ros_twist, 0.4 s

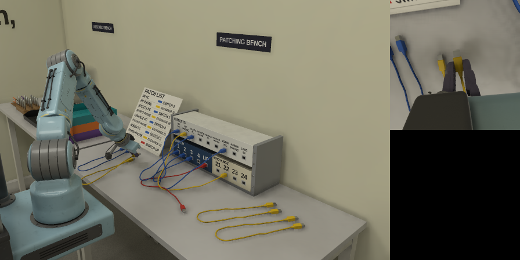R 527 335 804, 56 6 -83, 11 -99 0, 14. Base. Camera -250 -969 1446, 62 71 -33, 75 -66 0

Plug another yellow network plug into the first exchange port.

twist: {linear: {x: 0.037, y: -0.087, z: 0.188}, angular: {x: 0.00, y: 0.00, z: -0.03}}
gripper: {position: 0.008}
cmd_vel: {linear: {x: 0.000, y: 0.000}, angular: {z: 0.000}}
